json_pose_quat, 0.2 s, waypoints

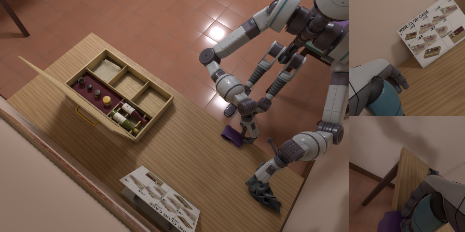R 642 52 852, 17 -4 -99, 33 94 1, 6, tips 22 46 152, 30 71 154, 6 73 154. L 897 170 1025, 7 -1 -100, -99 10 -8, 75, tips 21 -10 153, 30 -105 155, 5 -106 154. Base. Camera 1336 -141 2197, -37 -17 -91, -58 81 8
{"right": {"position": [0.642, 0.052, 0.852], "rotation": [0.085, 0.167, 0.982, -0.007], "gripper": 0.006, "thumb": [0.022, 0.046, 0.152], "index": [0.030, 0.071, 0.154], "middle": [0.006, 0.073, 0.154]}, "left": {"position": [0.897, 0.170, 1.025], "rotation": [0.025, -0.671, 0.740, -0.028], "gripper": 0.075, "thumb": [0.021, -0.010, 0.153], "index": [0.030, -0.105, 0.155], "middle": [0.005, -0.106, 0.154]}, "base": [0.000, 0.000, 0.000]}

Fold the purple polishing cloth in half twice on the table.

{"right": {"position": [0.642, 0.052, 0.851], "gripper": 0.009, "thumb": [0.022, 0.042, 0.153], "index": [0.030, 0.073, 0.155], "middle": [0.006, 0.074, 0.155]}, "left": {"middle": [0.005, -0.105, 0.155]}}
